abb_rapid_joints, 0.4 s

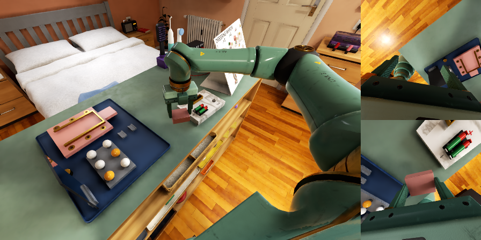R joints 93 48 -89 100 -127 106 34, 503 -243 105, 0 0 -100, -27 -96 -1, 66. L joints 144 74 -106 115 -122 141 -131, 370 369 323, 1 0 -100, 87 -50 0, 110. Torso joints 309. Base. Head -30 47. Camera 146 -40 504, 59 -34 -73, -50 -87 0
T_ROB_R: MoveAbsJ [93.2,47.8,-89.4,99.8,-127.3,105.6,34.2], vmax, fine, tool0;
T_ROB_R: g_MoveTo 66.1;
T_ROB_L: MoveAbsJ [144.0,73.9,-106.3,115.2,-121.6,141.1,-131.0], vmax, fine, tool0;
T_ROB_L: g_MoveTo 110.0;
Set_torso [309.0];
Set_base [0.0,0.0,0.0];
Set_head [-30.0,47.1];

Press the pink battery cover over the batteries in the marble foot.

T_ROB_R: MoveAbsJ [96.8,55.4,-94.8,88.1,-122.2,100.7,-10.9], vmax, fine, tool0;
T_ROB_R: g_MoveTo 56.1;
Set_base [0.0,-0.1,0.0];
